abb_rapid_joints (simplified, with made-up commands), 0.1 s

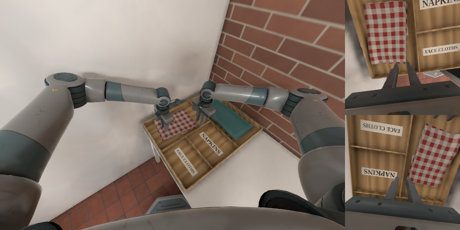R joints 70 43 -89 102 72 -80 -57, 583 -236 927, 1 0 -100, 89 45 1, 29. L joints 83 12 -109 93 81 -70 21, 562 -11 925, 0 0 -100, -89 -46 0, 29. Torso joints 858. Base. Head -7 51. Camera 132 -11 1577, 63 -7 -78, -11 -99 0
T_ROB_R: MoveAbsJ [69.5,42.8,-89.2,101.5,72.0,-79.8,-56.8], v10, fine, tool0;
T_ROB_R: g_MoveTo 28.6;
T_ROB_L: MoveAbsJ [82.6,12.1,-109.3,93.1,80.8,-69.6,20.9], v10, fine, tool0;
T_ROB_L: g_MoveTo 28.6;
Set_torso [857.6];
Set_base [0.0,0.0,0.0];
Set_head [-6.5,50.6];

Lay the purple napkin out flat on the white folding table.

T_ROB_R: MoveAbsJ [70.4,43.7,-90.1,103.4,72.8,-80.4,-55.8], v100, fine, tool0;
T_ROB_R: g_MoveTo 32.7;
T_ROB_L: MoveAbsJ [83.0,12.1,-109.0,93.7,81.2,-70.1,21.4], v60, fine, tool0;
T_ROB_L: g_MoveTo 32.7;
Set_torso [858.6];
